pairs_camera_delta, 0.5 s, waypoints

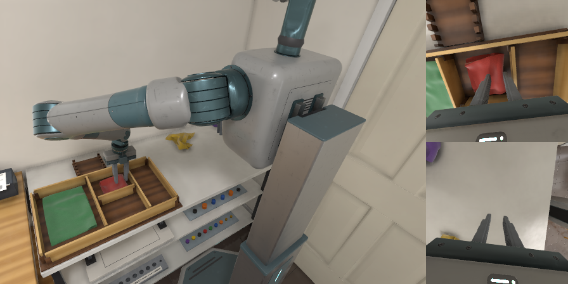R 45 -61 1437, -8 94 33, 32 34 -88, 34. L -439 176 1113, -18 84 52, 78 -20 59, 34. Base. Camera 855, 12 -82 -56

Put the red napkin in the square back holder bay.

R: position x=+0 y=+0 z=+0 rotation rx=-0.1 ry=-0.1 rz=+0.1 | L: position x=+5 y=-38 z=-27 rotation rx=+0.8 ry=+0.7 rz=-0.8 | base forward=+0 left=+0 turn_left=+0.0
